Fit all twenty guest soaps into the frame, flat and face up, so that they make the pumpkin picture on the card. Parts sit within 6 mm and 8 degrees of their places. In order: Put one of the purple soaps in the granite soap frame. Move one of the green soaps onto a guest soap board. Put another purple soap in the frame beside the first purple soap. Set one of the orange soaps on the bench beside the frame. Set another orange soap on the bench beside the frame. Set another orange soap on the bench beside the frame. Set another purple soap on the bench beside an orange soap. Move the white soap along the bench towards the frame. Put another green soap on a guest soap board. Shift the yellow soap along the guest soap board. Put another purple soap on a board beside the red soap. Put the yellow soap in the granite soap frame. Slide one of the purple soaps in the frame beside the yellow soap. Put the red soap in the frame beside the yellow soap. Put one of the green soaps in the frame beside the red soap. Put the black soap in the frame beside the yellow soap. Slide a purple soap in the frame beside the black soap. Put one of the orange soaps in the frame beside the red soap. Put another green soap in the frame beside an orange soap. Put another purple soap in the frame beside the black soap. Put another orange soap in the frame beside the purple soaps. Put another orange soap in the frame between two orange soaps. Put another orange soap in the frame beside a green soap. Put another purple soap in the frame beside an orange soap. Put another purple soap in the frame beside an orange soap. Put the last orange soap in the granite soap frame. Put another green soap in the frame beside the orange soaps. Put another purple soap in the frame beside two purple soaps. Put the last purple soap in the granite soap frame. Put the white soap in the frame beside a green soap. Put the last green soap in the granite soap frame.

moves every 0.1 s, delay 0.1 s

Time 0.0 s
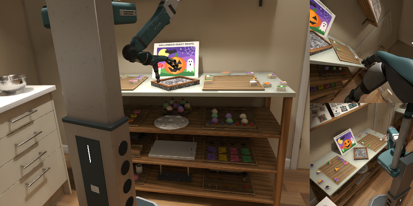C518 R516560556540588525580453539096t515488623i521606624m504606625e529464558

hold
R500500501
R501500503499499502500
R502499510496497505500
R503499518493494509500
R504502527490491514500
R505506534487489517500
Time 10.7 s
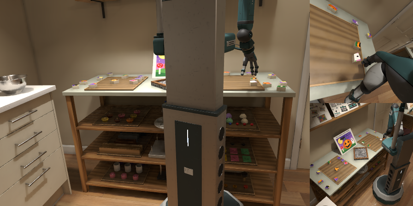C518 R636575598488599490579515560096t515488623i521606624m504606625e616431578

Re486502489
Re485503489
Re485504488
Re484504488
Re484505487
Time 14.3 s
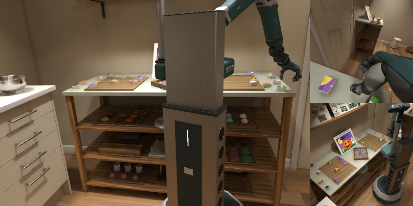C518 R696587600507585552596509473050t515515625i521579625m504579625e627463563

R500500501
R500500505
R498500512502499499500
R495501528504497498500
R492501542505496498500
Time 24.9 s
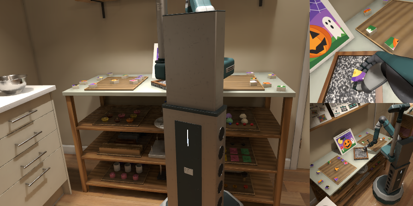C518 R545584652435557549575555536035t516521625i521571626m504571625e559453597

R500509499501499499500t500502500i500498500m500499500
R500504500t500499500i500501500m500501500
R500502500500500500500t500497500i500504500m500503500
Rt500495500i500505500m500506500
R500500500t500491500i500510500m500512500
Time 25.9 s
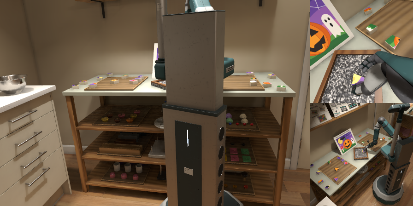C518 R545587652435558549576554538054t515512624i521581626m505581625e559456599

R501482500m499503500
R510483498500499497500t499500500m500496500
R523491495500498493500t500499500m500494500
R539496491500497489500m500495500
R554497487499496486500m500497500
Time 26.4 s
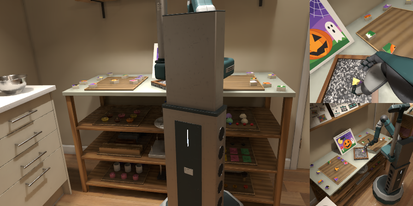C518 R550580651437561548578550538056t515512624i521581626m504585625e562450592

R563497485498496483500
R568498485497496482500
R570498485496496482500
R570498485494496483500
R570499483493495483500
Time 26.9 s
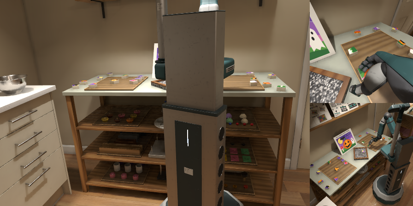C518 R580579643452578541585530543055t515512624i521581626m504582626e578446586

R569500481492495484500
R568500477491494484500
R566499473490493485500
R565499471489493486500
R565500469489493486500
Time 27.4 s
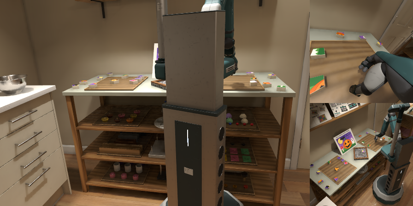C518 R619580630476595522586510550055t515512624i521581626m504582626e592445577

R564501466488492487500
R564502462487492488500
R563504458486491489500
R561506457485490490500
R559507457485490491500
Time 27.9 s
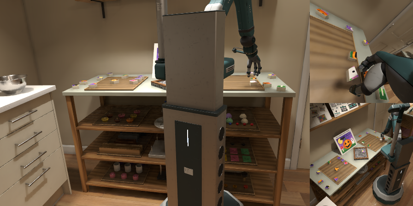C518 R649580613495600500580504560055t515512624i521581626m504582626e605447569

R557508458485489491500
R553507461486489492500
R547506465488490494500
R535504474491492496500
R521502484494495497500
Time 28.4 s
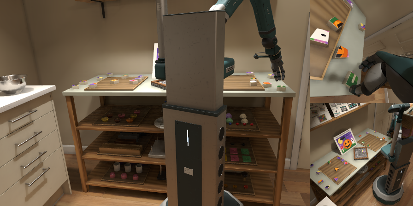C518 R680584589513595473567512574055t515512624i521581626m504582626e618453562

R510501492
hold
hold
R501500499
hold
hold
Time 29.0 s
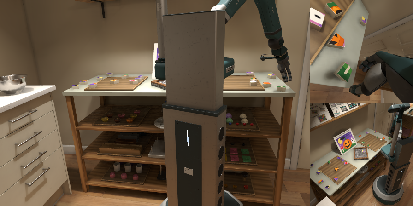C518 R686585585516593468564515576055t515512624i521581626m504582626e620455561

R498500502
R495501504500499500500
R491505507500498501500
R488510509500498501500
R491515507
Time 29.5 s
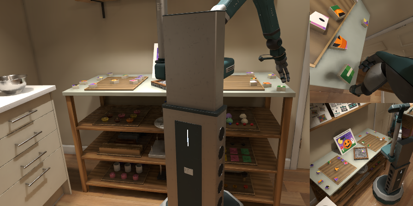C518 R684586587516594469562515577055t515512624i521581626m504582626e620455562

R495518504500499500500
R497518502
R499515501t500505500i500495500m500495500
R500510500
Ri500494500m500495500
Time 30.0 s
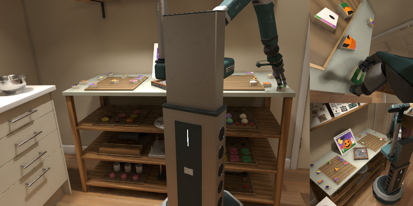C518 R682595589516594469561515578053t515512624i521580626m504581626e624460565

R500501500t500504500i500494500m500494500
Rt500504500i500494500m500495500
Rt500504500i500493500m500494500
Rt500499500i500499500m500494500
Rt500501499i500497499m500499499
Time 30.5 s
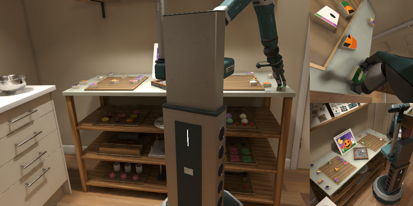C518 R682596588516594469561515578041t515517625i521573626m504573626e625461565

Rt500506499i500495499m500500499
Rt500512498i499493498m500499499
Rt500511499
R500499500t501509499
R500493500i500493499
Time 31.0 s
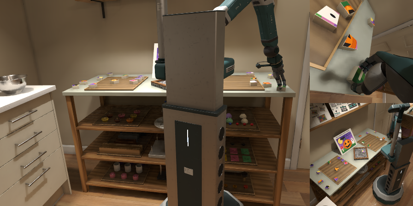C518 R682596588516594469561515578039t515517624i521572625m504572625e625461565

R499486501
R498479501
R495476502500499500500
R483483508500496500500
R468492515500493500500
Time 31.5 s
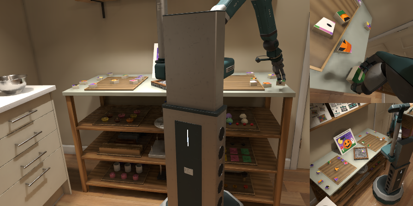C518 R680586590517594470560514579039t515517624i521571626m504572625e620455564

R452498522500489500500
R441500527499486500500
R435500529500484500500
R433500531500483500500
R433500532500481501500
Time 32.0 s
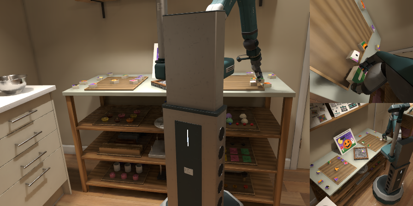C518 R651585603525593474539515591039t515517624i521571626m504572625e608449570

R432501532499480501500
R431504532500479500500
R432506532500479500500
R438508528500481501500
R446510523500484501500
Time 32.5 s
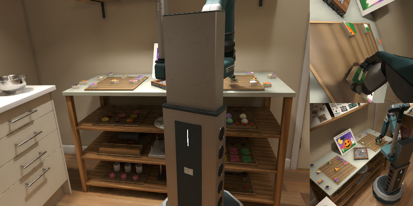C518 R621587618533593483506516599039t515517624i521571626m504572625e593447580

R463508516500489501500
R479505510501494501500
R490502506
R496501502500499500500
hold
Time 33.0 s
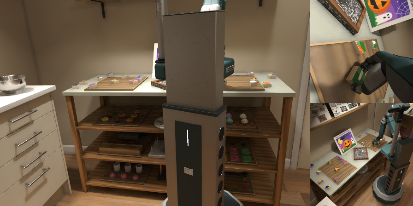C518 R605590626535593489489516598039t515517624i521571626m504572625e586449587

hold
R499501500
R500503500500501501500
R500507500
R500509499501501501500t500506499i500495499
R500507499501501500500t500502500i500498500m500499500
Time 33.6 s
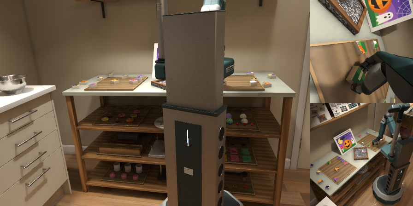C518 R604591626535593489489516598039t515517624i521571626m504572625e587450589

R501504500t500499500i500501500m500501500
Rt500497500i500503500m500504500
R500500500t500495500i500505500m500506500
Rt500490500i500513500m500511500
Rt500494500i500510500
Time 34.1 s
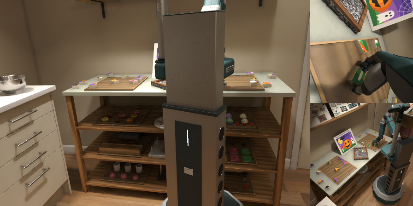C518 R605594626534593489490515598046t515514624i521575626m504575625e588452591

Rt500498500i500508499
R500498500i500504499
R500492500i500503499
R501486500i499500500
R503482500500502501500i500499500
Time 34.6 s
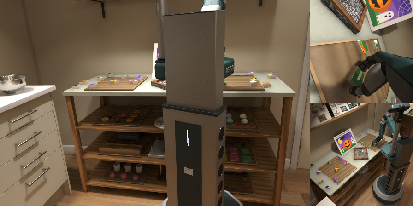C518 R604592626534593489490515598061t515509624i521586625m504584625e587451589

R513485504501508503500t500503500i500497501m500499500
R527492509503516505500t500507500i500495500m501498500
R544498514506525508500t500502500i500498500m500499500
R559500518509533511500t500505500i500496500m500497500
R568499520511538512500t500499500i500500501m500499500
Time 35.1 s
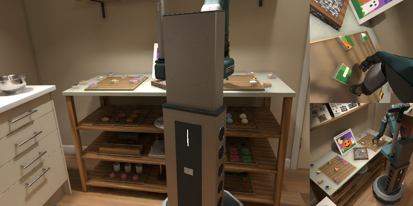C518 R612586628527595487507512599054t515513624i521582625m504583625e590448584

R571499521513538512500i500501500
R573500521514536511500i500501500
R575501519514535511500
R574501517515534511500t500499500
R571501515516532510500
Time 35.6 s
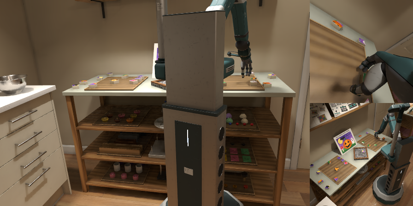C518 R652587641496600504572500569054t515513624i521582626m504582625e607457585

R570500515516531510500
R570500517517530510500
R566501517516527509500
R559502515515524508500
R544501511512518505500
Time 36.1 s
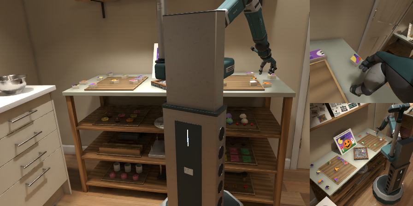C518 R685587651488593534597503524054t515512624i521581626m504582625e622472586

R526500506507510502500
R512500502503504501500
R505500500
hold
hold
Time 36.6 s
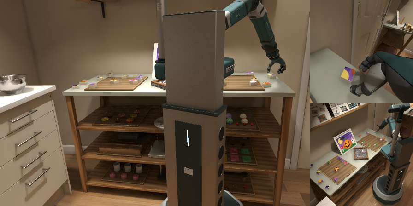C518 R702587655491587549600509502054t515512624i521581626m504582625e627480586

hold
R501500507
R503501515500498500500
R505507522500497500500
R505513525500497500500
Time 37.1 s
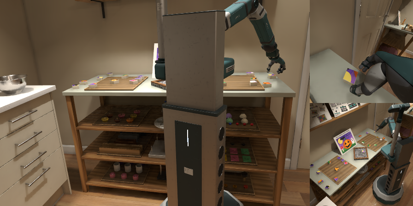C518 R703587660491587549600509504054t515512624i521581626m504582625e627482588

R503518517
R501519507t500505500i500495500m500495500
R500513502
R500506500t500505500i500495500m500495500
Rt500504500i500495500m500495500
